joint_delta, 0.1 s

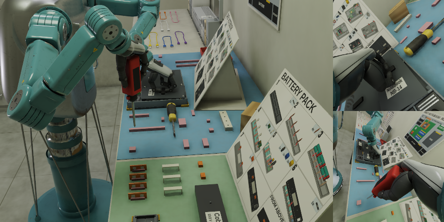R joints 3 63 48 118 111 -102 -24, 335 -395 239, -2 15 -99, 62 78 10, 35, tips 16 13 124, 21 63 126, 5 63 125. L joints 94 3 -107 111 41 -88 111, 422 -57 34, 1 0 -100, -100 8 -1, 3, tips 17 -34 106, 18 -59 107, 6 -45 63. Torso joints 248. Base. Camera 402 -1372 624, 2 89 -45, 100 -4 -5

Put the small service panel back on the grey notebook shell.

R500501500500501500501485t505544486i499472487m499485493 L501500502501502499499497t501491496i502510494m500500500 B500500500
